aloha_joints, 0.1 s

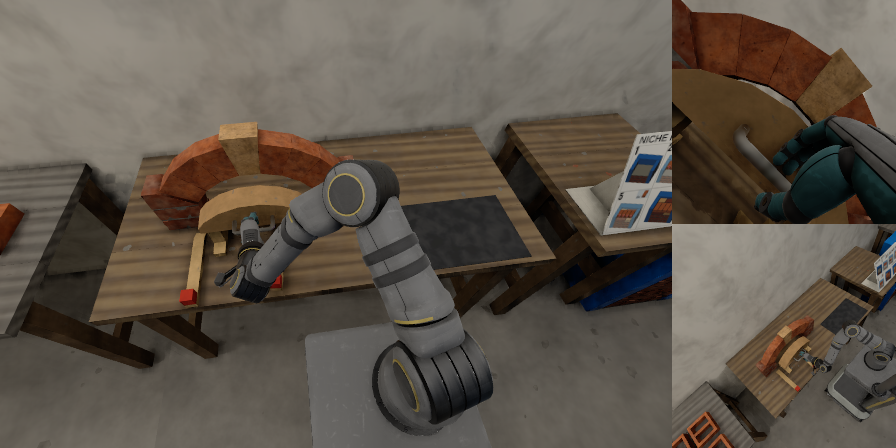R joints -13 56 44 114 43 -81 -39, 465 300 126, 56 1 -83, 82 2 57, 30, tips 13 18 104, 18 60 105, 3 61 105. Torso joints 570. Base. Head -8 55. Camera 11 149 771, 57 -8 -82, -14 -99 0
[-0.221, 0.986, 0.761, 1.997, 0.744, -1.419, -0.678, 0.37, 0.013, 0.018, 0.104, 0.018, 0.060, 0.105, 0.003, 0.061, 0.105, 0.570, 0.000, 0.000, 0.000, -0.141, 0.960]

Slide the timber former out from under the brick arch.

[-0.223, 0.995, 0.754, 1.989, 0.736, -1.416, -0.675, 0.37, 0.013, 0.018, 0.104, 0.018, 0.060, 0.105, 0.003, 0.061, 0.105, 0.570, 0.000, 0.000, 0.000, -0.141, 0.960]
